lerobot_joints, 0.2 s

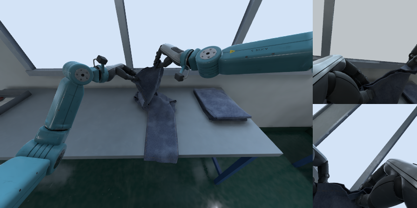R joints 129 30 -121 100 -5 -20 125, 624 -4 396, 54 50 -68, 54 42 73, 0, tips 14 40 125, 21 52 126, 5 51 126. L joints 57 23 -20 101 53 -69 57, 614 96 334, 15 -82 -56, -99 -10 -13, 0, tips 16 -43 121, 21 -58 125, 5 -54 123. Torso joints 293. Base. Head 0 40. Camera 159 0 558, 77 0 -64, 0 -100 0
{"right_j1.pos": 129.4, "right_j2.pos": 30.5, "right_j3.pos": -121.0, "right_j4.pos": 100.0, "right_j5.pos": -4.5, "right_j6.pos": -20.1, "right_j7.pos": 125.4, "right_grip.pos": 0, "right_thumb_x.pos": 14.1, "right_thumb_y.pos": 40.2, "right_thumb_z.pos": 125.0, "right_index_x.pos": 20.9, "right_index_y.pos": 51.5, "right_index_z.pos": 126.0, "right_middle_x.pos": 5.1, "right_middle_y.pos": 50.8, "right_middle_z.pos": 125.6, "left_j1.pos": 57.2, "left_j2.pos": 23.0, "left_j3.pos": -19.8, "left_j4.pos": 100.7, "left_j5.pos": 52.5, "left_j6.pos": -68.7, "left_j7.pos": 57.3, "left_grip.pos": 0, "left_thumb_x.pos": 16.5, "left_thumb_y.pos": -43.4, "left_thumb_z.pos": 121.5, "left_index_x.pos": 20.8, "left_index_y.pos": -57.6, "left_index_z.pos": 124.9, "left_middle_x.pos": 4.7, "left_middle_y.pos": -54.1, "left_middle_z.pos": 123.4, "t1.pos": 292.8, "forward.pos": 0.0, "left.pos": 0.0, "turn_left.pos": 0.0, "pan.pos": 0.0, "tilt.pos": 40.0}

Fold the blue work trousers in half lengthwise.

{"right_j1.pos": 129.6, "right_j2.pos": 32.6, "right_j3.pos": -121.3, "right_j4.pos": 103.2, "right_j5.pos": -4.7, "right_j6.pos": -22.5, "right_j7.pos": 124.9, "right_grip.pos": 0, "right_thumb_x.pos": 18.8, "right_thumb_y.pos": 72.1, "right_thumb_z.pos": 109.6, "right_index_x.pos": 19.3, "right_index_y.pos": 30.5, "right_index_z.pos": 116.0, "right_middle_x.pos": 5.0, "right_middle_y.pos": 40.2, "right_middle_z.pos": 119.8, "left_j1.pos": 57.0, "left_j2.pos": 23.9, "left_j3.pos": -21.2, "left_j4.pos": 103.5, "left_j5.pos": 50.5, "left_j6.pos": -66.4, "left_j7.pos": 52.8, "left_grip.pos": 0, "left_thumb_x.pos": 18.3, "left_thumb_y.pos": -63.2, "left_thumb_z.pos": 112.4, "left_index_x.pos": 19.6, "left_index_y.pos": -40.7, "left_index_z.pos": 117.9, "left_middle_x.pos": 4.8, "left_middle_y.pos": -48.8, "left_middle_z.pos": 121.2, "t1.pos": 292.8, "forward.pos": 0.1, "left.pos": 0.0, "turn_left.pos": 0.0, "pan.pos": 0.0, "tilt.pos": 40.0}
